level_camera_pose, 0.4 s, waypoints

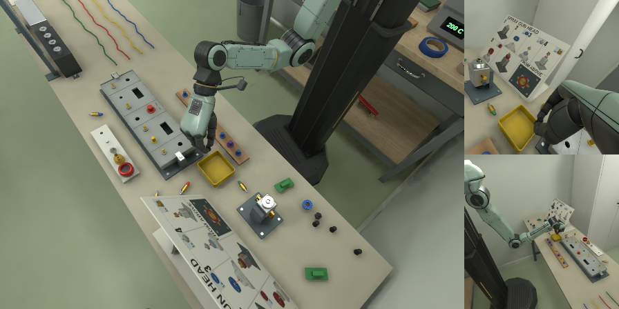R -45 687 398, 16 98 -15, -52 -5 -86, 0, tips 19 44 148, 21 70 150, 8 54 77, -13 51 68. Camera 799, 4 88 47, 100 -4 0
R489672349516598485448495414000t500500500i500500500m500500500r500500500

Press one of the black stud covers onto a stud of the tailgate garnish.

R461672350515598485448495415001t502515495i502485495
